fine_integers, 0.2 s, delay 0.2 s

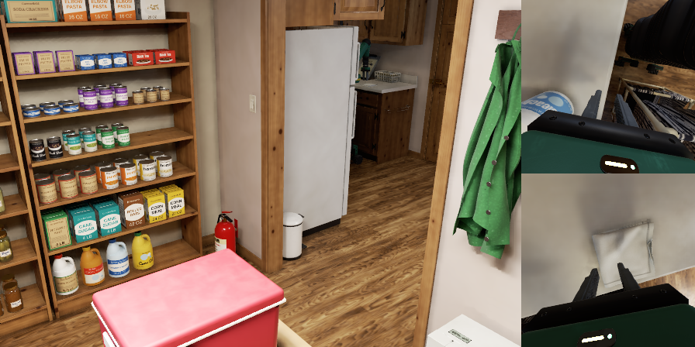R 461 -19 83, -1 -9 -100, -3 -100 9, 42. L 364 290 157, 0 0 -100, -100 1 0, 30. Base. Camera -3791 -3945 944, 53 77 -34, 82 -57 -1
46127,-1891,8295,30509,-486,-129,4214,36369,29038,15686,22123,-22285,5,3047,0,0,0

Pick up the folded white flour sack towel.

46512,-1353,8350,30449,-490,-34,4214,36322,29042,15693,22120,-22281,5,3048,-5,-7,2
